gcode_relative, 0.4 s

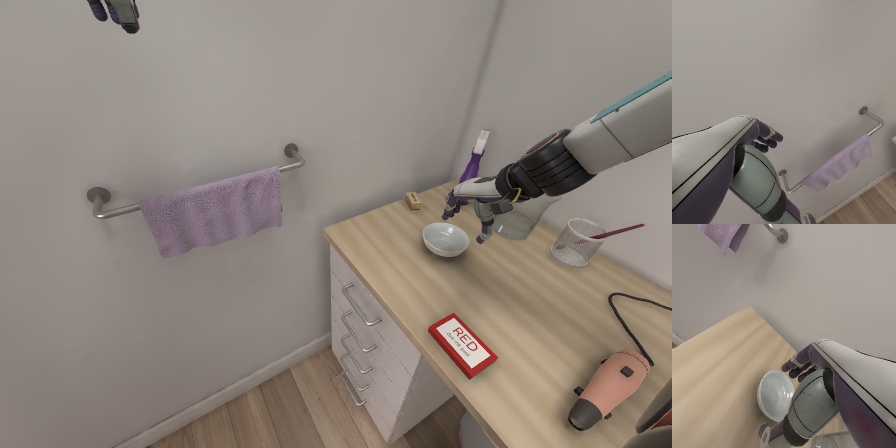R 386 -508 944, 0 -11 -99, 100 -2 0, 73, tips 15 4 122, 21 91 122, 4 91 123, -13 92 119, -28 92 103. L 572 -40 1307, 0 0 -100, -100 0 0, 93, tips 15 10 122, 21 -103 119, 4 -105 123, -13 -106 119, -28 -102 98. Camera 121 -43 1326, 67 -39 -63, -50 -86 0

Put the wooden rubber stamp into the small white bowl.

T1 G91 G1 X55.9 Y-28.0 Z34.5 A-2.2 B-1.9 C-14.9 S78.8
T1 M100 (thumb) 0.0 -2.4 0.1
T1 M100 (index) 0.0 2.1 -0.4
T1 M100 (middle) 0.0 3.0 0.0
T1 M100 (ring) -0.1 3.4 0.1
T1 M100 (little) -0.1 2.9 -1.0
